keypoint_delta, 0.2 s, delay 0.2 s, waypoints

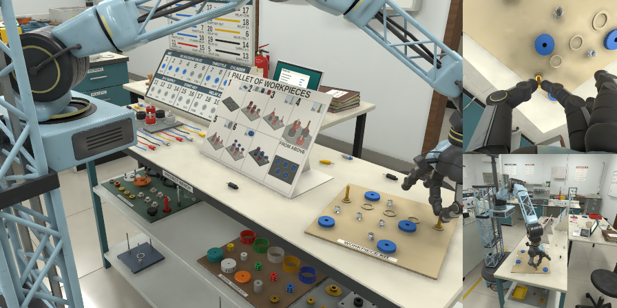R 483 507 809, -1 100 7, -14 -7 99, 4, tips 0 -16 176, 30 108 169, 0 11 178, -30 110 169. Base. Camera 566, 0 41 91, 100 1 0

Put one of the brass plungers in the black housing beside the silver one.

R499477500501499504502500495t500504498i500492504m500492497r500495503 B501500500
